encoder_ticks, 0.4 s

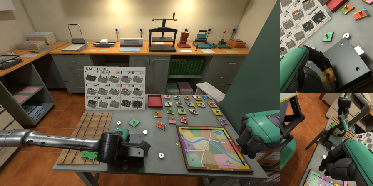R joints 5 59 18 129 107 -102 -49, 296 -260 1082, 0 0 -100, -3 100 0, 0, tips 15 59 118, 22 44 122, 5 40 120, -10 42 57, -21 42 51. L joints 70 51 -100 132 23 -81 95, 374 108 894, 0 0 -100, -100 -7 0, 30, tips 15 -24 124, 24 -68 126, 6 -69 126, -10 -43 56, -22 -42 51. Torso joints 325. Base. Head 6 34. Camera 111 10 1397, 80 9 -60, 11 -99 -1
2100,2714,2250,3512,3265,888,1491,0,15,59,118,22,44,122,5,40,120,-10,42,57,-21,42,51,2842,2633,912,3545,2307,1130,3130,30,15,-24,124,24,-68,126,6,-69,126,-10,-43,56,-22,-42,51,325,0,0,2048,2119,2433

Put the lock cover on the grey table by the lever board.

2102,2715,2251,3512,3267,887,1493,0,17,64,116,21,40,121,5,41,120,-10,42,57,-21,42,51,2877,2656,919,3569,2342,1126,3117,15,17,-44,118,23,-55,123,6,-58,121,-10,-44,56,-21,-41,52,324,0,0,2048,2119,2433
